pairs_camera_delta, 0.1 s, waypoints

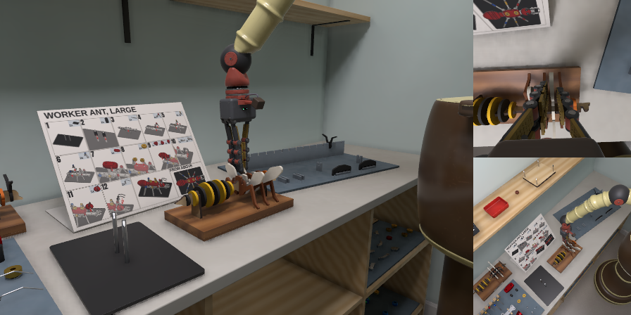R 11 16 944, 4 98 18, 74 -15 66, 15. Base. Camera 338, 0 -97 -23

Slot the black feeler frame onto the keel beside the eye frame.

position x=+0 y=+0 z=+0 rotation rx=-0.2 ry=+0.0 rz=+0.1 | base forward=+0 left=+0 turn_left=+0.0
